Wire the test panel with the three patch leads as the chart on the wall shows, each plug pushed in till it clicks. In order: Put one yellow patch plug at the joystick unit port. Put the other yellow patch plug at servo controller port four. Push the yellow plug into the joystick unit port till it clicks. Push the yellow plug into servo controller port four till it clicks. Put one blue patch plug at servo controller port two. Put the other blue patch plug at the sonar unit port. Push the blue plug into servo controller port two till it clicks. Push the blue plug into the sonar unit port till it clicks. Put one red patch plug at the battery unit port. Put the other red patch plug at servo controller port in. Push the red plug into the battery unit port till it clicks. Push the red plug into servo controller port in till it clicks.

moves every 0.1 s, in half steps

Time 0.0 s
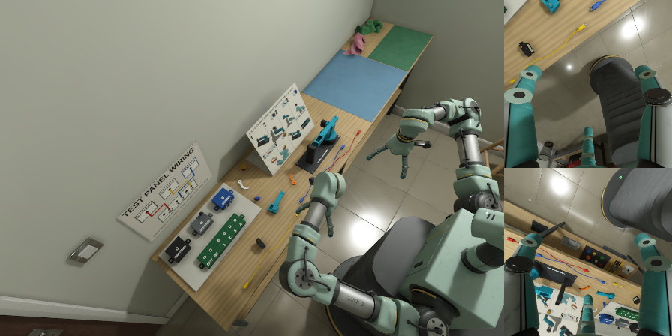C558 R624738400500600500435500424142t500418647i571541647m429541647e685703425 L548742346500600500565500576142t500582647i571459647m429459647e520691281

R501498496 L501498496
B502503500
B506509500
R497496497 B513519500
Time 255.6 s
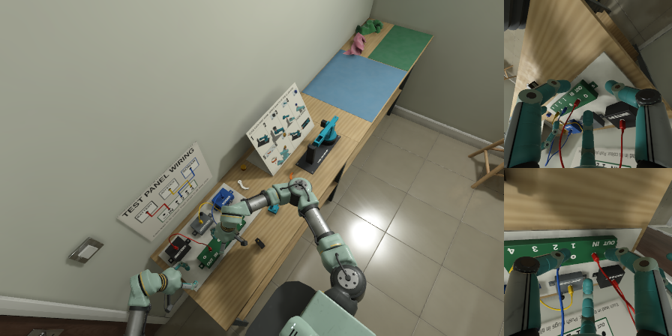C558 R447780333468593485417464458059t500462646i533519647m467519647e531736367 L413778296530593522424537447060t500538647i533481647m467481647e399730213

R544462487500494500500
R527478492
hold
hold
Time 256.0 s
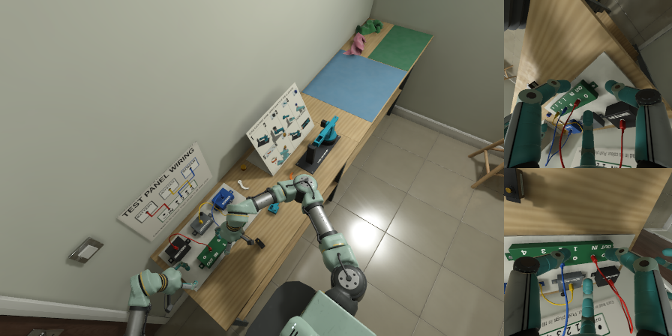C558 R453776332468593484418464456059t500462646i533519647m467519647e535734369 L413778296530593522424537447060t500538647i533481647m467481647e399730213

R501498498
hold
R507494496t500492500i508504500m493504500 L506494492501498502500t500508500i507496500m493496500
R515488493500498500500t500483500i515509500m485508500 L511488482500494500500t500516500i514492500m486492500
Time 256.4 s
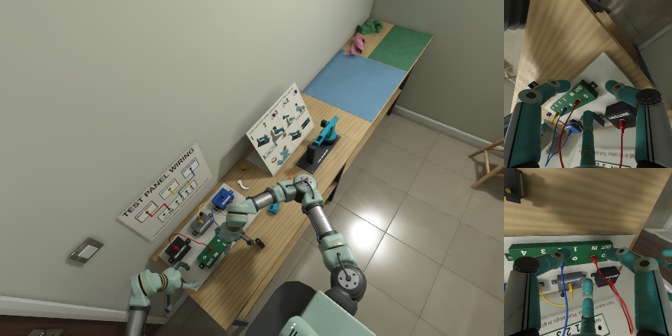C558 R453776331468593484418464456063t500460646i534520647m466520647e535734369 L413778296530593522424537447063t500540647i534480647m466480647e399730213

R526480488500494500500t500477500i521512500m479512500 L520480469500488500500t500523500i520489500m480488500
R538474482498492501500t500476500i523513499m477513500 L528472454502482499500t500526500i522487500m478487500
R548470479498490501500t500474500i523513499m477514500 L535468443502478499500t500525499i523487499m477487499
R552468480499488502500t500483500i518510499m482510499 L538466438501476498500t500519499i518489499m482490499
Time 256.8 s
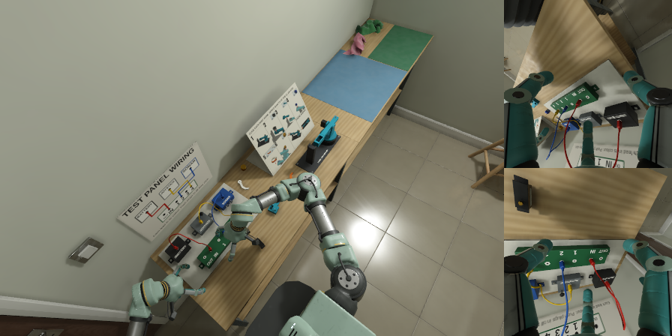C558 R459772329469593482420464453125t500429647i561535647m439535648e539732370 L417774289528593525430538440124t500571647i560465648m440465647e398729204

R552468480501488502500m490506499e534480508 L538466438501476498500m489494499
R553470482500488500500t500494500 L536466439501476498500
R552472480500490500500t500496499 L536464439501476498500t500502500
R552472478498488501500t500499499 L538464440501476498500t500501500
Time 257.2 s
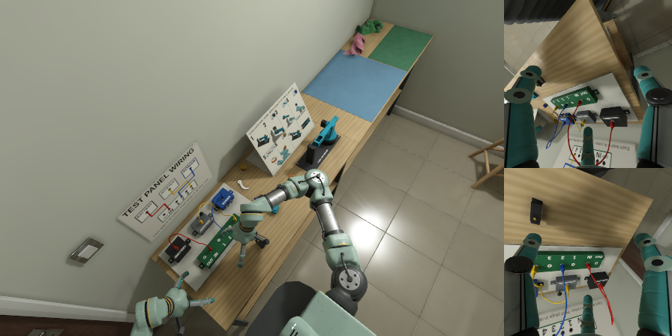C558 R468767326469593480424463447142t500417647i571541646m429541646e546728371 L424768278524592530440539430142t500582646i571459647m429459646e398729193

R548474479498490501500t500501500 L536466447501478498500
R539478484500492500500 L528474456501482498500
R528484489500494500500 L518482469501488498500
L510490484
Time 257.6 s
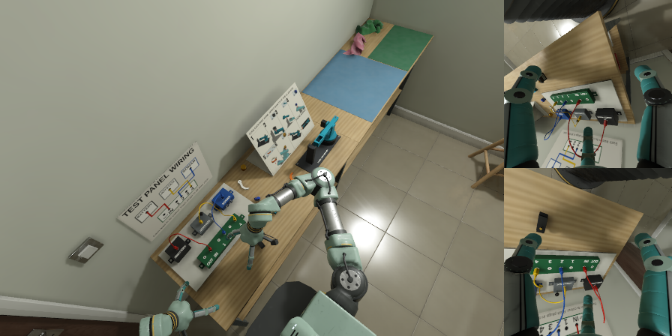C558 R475763323470593478427462443142t500418647i571541646m429541646e550727372 L429763270521591534450540424142t500582646i571459647m429459646e399728185

hold
hold
hold
hold
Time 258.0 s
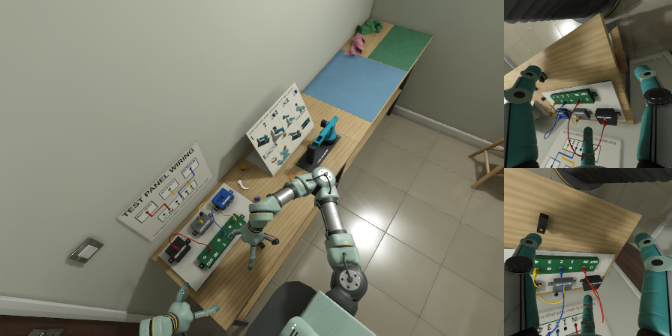C558 R476763323470593477427462443142t500418647i571541646m429541646e551727372 L429763270522591534450541423142t500582646i571459647m429459646e399728184

hold
hold
hold
hold
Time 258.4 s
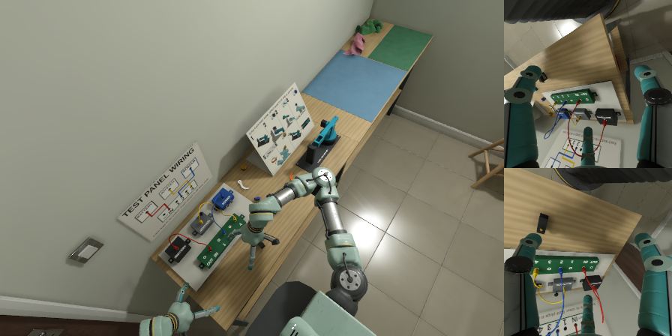C558 R476763323470593477427462443142t500418647i571541646m429541646e551727372 L429763270522591534450541423142t500582646i571459647m429459646e399728184

hold
hold
hold
hold
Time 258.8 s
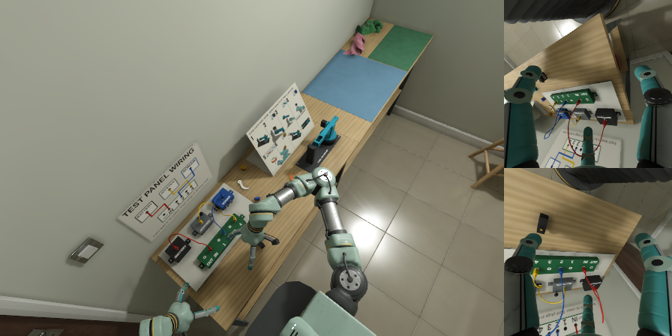C558 R476763323470593477427462443142t500418647i571541646m429541646e551727372 L429763270522591534450541423142t500582646i571459647m429459646e399728184

done
